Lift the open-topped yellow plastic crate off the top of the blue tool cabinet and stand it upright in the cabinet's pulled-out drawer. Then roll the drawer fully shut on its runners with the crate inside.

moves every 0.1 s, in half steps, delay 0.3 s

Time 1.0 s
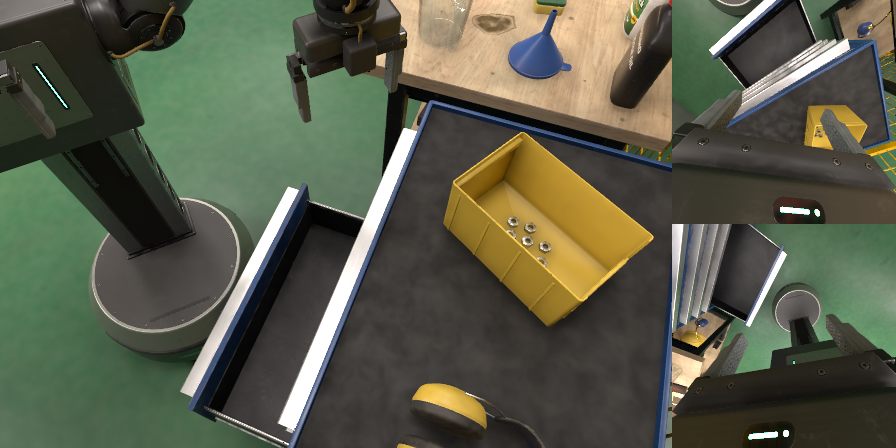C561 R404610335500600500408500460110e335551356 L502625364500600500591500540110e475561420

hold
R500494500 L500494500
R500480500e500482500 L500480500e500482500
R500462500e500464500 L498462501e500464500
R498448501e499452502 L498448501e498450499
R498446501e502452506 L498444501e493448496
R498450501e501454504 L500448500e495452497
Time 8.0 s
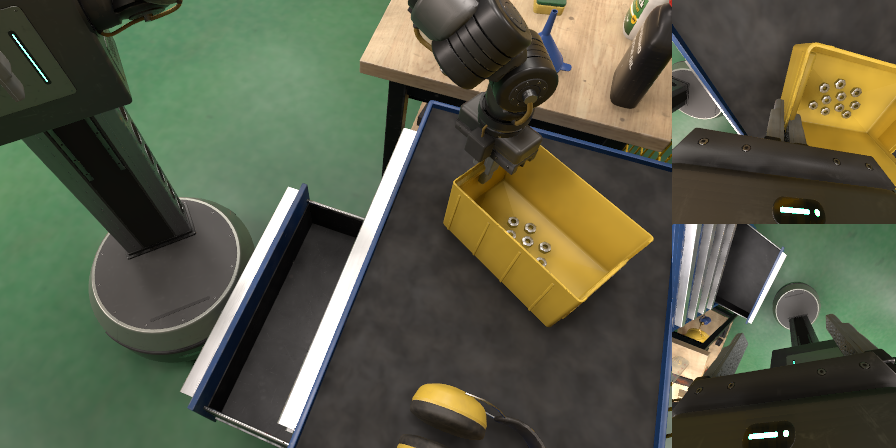C561 R404595335500600500408500460110e335536356 L553666362501600499561499421003e499580400

L481436507494500493500
L482448509
L487468506495500495500
hold
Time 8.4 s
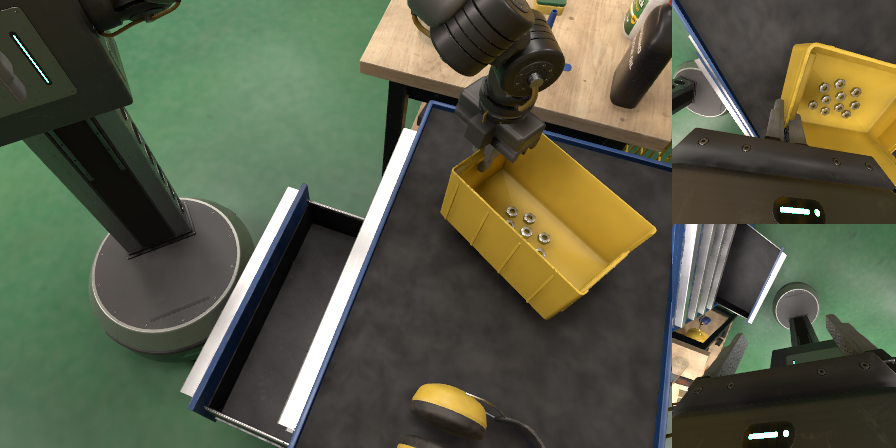C561 R404595334500600500408500460110e335536356 L551657363500600500561500421003e496573401

hold
hold
hold
L498494501495500497500
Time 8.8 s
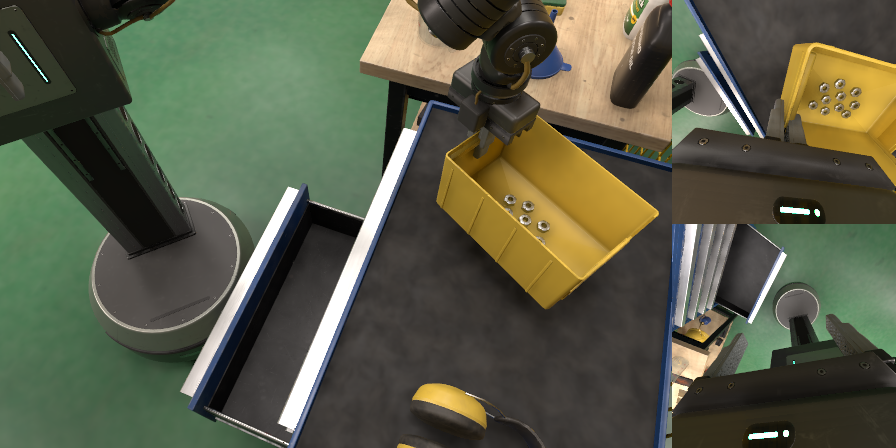C561 R404595335500600500408500460110e335536356 L549654364501600499561498421003e495571404

L495494503495502497500
L477494514495512497500
L454494531497522497500
L428494550498536499500
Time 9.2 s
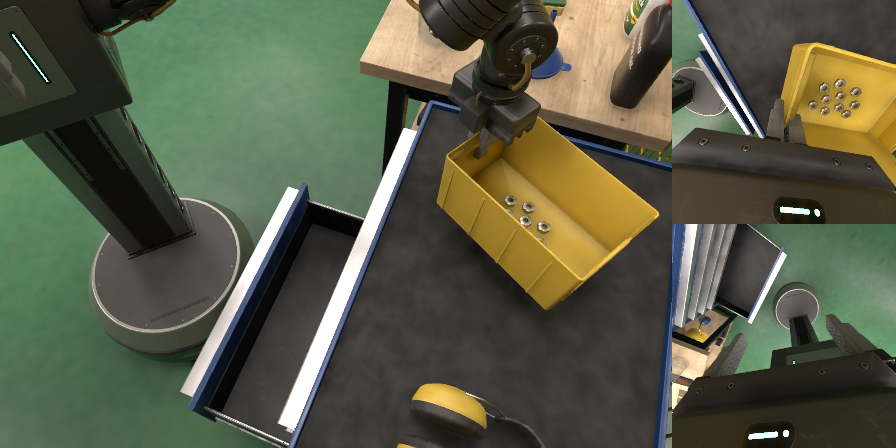C561 R404595334500600500408500460110e335536356 L549653364501600498561498421003e495570405

L412494565499544498500
L403494569498548499500
L401494570498550499500
L403496569498550499500
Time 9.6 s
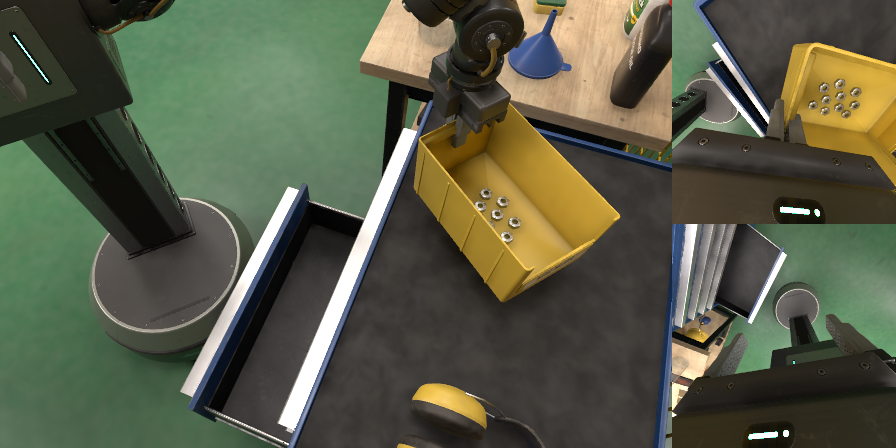C561 R404595334500600500408500460110e335536356 L537654373501600498542497409003e493564420

L403500569500550500500
L402506567498548501500
L404514567498546501500
L408532566498544501500
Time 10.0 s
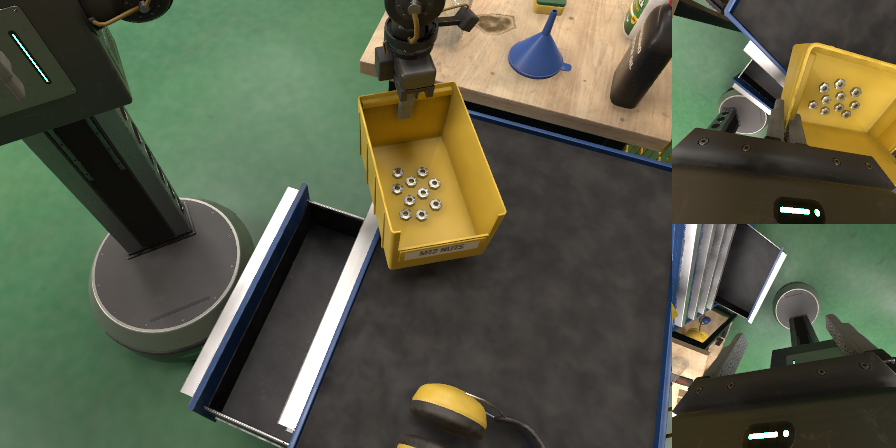C561 R404595335500600500408500460110e335536356 L518654387501600497509497400003e488559441

L415552562498542501500
L428574550498536501500e513538542
L445590535496528501500e530550521
L463602522497518503500e547568504
